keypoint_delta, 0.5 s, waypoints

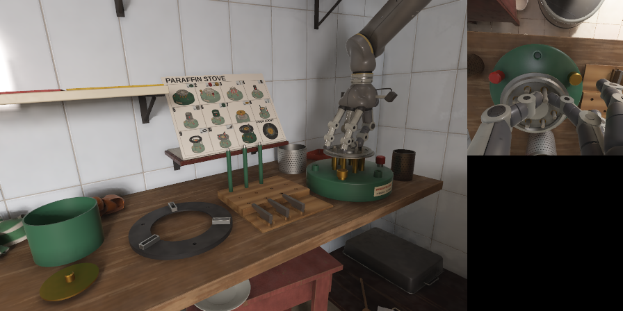R 374 187 796, -3 100 -2, -88 -4 -48, 5, tips 0 -15 175, 30 94 176, 0 13 177, -30 94 176. Base. Camera 355, -2 25 97, 100 6 0

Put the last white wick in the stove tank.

R500500500505501503495500498t500497500i500500500m500504500r500500500 B500500500
